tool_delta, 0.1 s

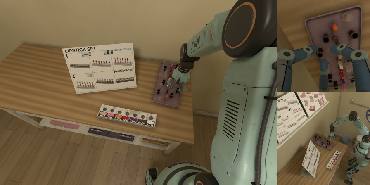R 224 615 454, 0 100 0, -52 0 85, 29, tips 0 -23 146, 19 11 147, -19 11 147. Base. Head -3 56. Camera 746, 0 83 56, 100 0 0

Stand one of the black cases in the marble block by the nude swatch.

R502504515500500510501t500500500i500500500m499500500 B500500500
